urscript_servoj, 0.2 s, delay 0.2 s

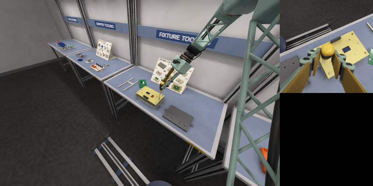R joints -14 38 95 32 66 -134, 707 339 1100, -32 41 -85, 77 64 2, 32. Torso joints 155. Camera 55 246 1590, 66 32 -68, 43 -90 0
servoj([-0.2487, 0.6561, 1.6506, 0.5563, 1.1432, -2.3305])
rq_move(208)
set_torso([0.155])

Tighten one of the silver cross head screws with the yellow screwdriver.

servoj([-0.2340, 0.6170, 1.7472, 0.6399, 1.0149, -2.2327])
rq_move(221)
